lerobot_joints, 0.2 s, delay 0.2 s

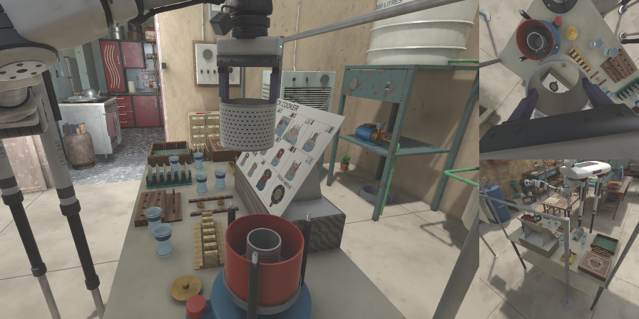R joints 37 111 -75 79 -71 107 -38, 780 59 404, 0 1 -100, -100 8 0, 85. Torso joints 688. Base. Camera 885 -407 471, -24 91 -35, 97 26 2
{"j1.pos": 36.8, "j2.pos": 111.2, "j3.pos": -75.2, "j4.pos": 78.8, "j5.pos": -70.8, "j6.pos": 107.4, "j7.pos": -37.7, "grip.pos": 78, "t1.pos": 687.7, "forward.pos": 0.0, "left.pos": 0.0, "turn_left.pos": 0.0}

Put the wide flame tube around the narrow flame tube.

{"j1.pos": 39.4, "j2.pos": 108.4, "j3.pos": -78.5, "j4.pos": 70.0, "j5.pos": -76.2, "j6.pos": 106.2, "j7.pos": -48.8, "grip.pos": 81, "t1.pos": 687.7, "forward.pos": 0.0, "left.pos": 0.1, "turn_left.pos": 0.0}
